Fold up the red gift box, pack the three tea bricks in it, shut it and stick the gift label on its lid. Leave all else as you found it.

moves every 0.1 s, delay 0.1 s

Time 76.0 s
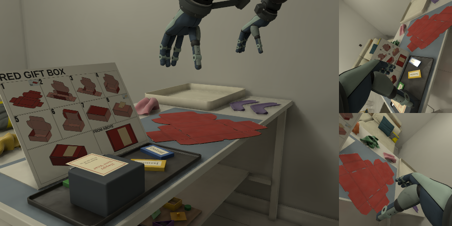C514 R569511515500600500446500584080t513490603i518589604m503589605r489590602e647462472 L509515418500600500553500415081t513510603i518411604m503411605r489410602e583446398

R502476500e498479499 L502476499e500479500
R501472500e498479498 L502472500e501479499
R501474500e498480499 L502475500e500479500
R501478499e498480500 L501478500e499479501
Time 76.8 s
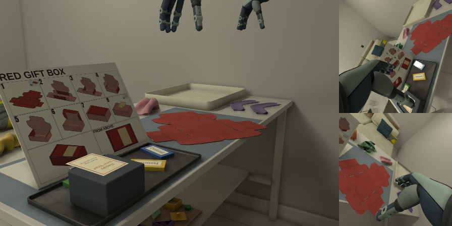C514 R569491516500600500446500584080t513490603i518589604m503589605r489590602e647443471 L509496418500600500553500415081t513510603i518411604m503411605r489410602e583428398

R502478499e499480500 L502478500e499479500
R502477500e498480500 L501477500e499479500
R501478500e498480501 L501478500e499479501
R501479499e499480501 L502479500e498479501
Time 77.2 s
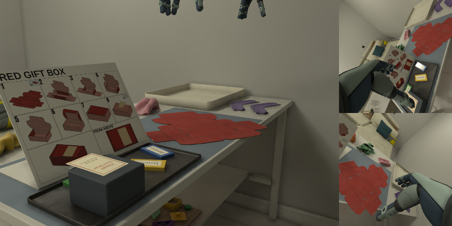C514 R569482516500600500446500584080t513490603i518589604m503589605r489590602e647434471 L509486418500600500553500415081t513510603i518411604m503411605r489410602e583419398

R502480499e499480501 L502480499e498479502
R502483500e500480503 L502483499e497480503
R502489500e500486503 L502489500e497486503
hold
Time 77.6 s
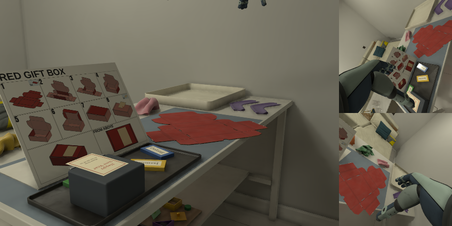C514 R569474515500600500446500584080t513490603i518589604m503589605r489590602e647425472 L509479418500600500553500415081t513510603i518411604m503411605r489410602e583410398

hold
hold
R502499499
L502498499
B501499501
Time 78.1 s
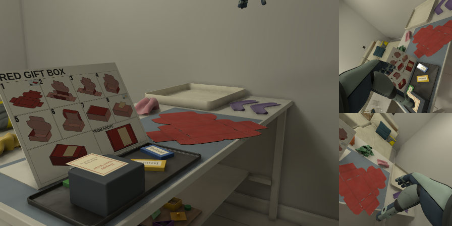C514 R569474516500600500446500584080t513490603i518589604m503589605r489590602e647424472 L509479418500600500553500415081t513510603i518411604m503411605r489410602e582409399

B505495505
B513489512
B522481519
B530474526
